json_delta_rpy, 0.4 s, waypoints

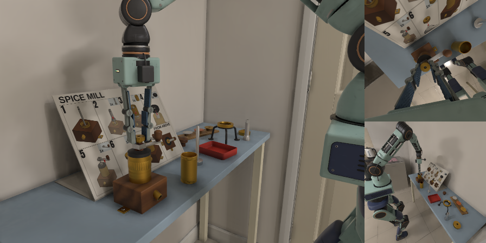R 497 196 183, 1 0 -100, -28 -96 0, 28. Base. Camera 72 635 357, 54 -81 -23, -83 -56 1

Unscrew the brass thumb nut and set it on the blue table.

{"arm": {"position": {"x": -0.3, "y": 0.5, "z": 1.0}, "rotation": {"roll": 0.2, "pitch": 0.5, "yaw": 46.2}, "grip": 0.16}, "base": {"forward": -0.1, "left": -0.2, "turn_left": 0.0}}
